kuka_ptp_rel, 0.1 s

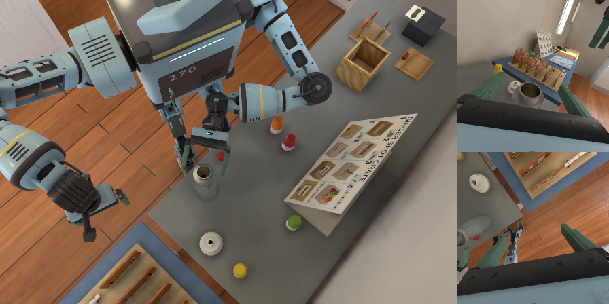R joints -8 120 22 107 -63 81 -154, 399 -422 308, 0 0 -100, 0 -100 0, 110. L joints 84 12 -102 124 -15 -75 89, 388 -129 223, 76 -63 -17, -64 -77 0, 110. Torso joints 494. Base. Camera 720 -220 1219, -32 17 -93, 47 88 0

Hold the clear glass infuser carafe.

L: PTP_REL {A1 0.09, A2 -0.08, A3 -0.60, A4 -0.34, A5 0.11, A6 0.15, A7 0.58}
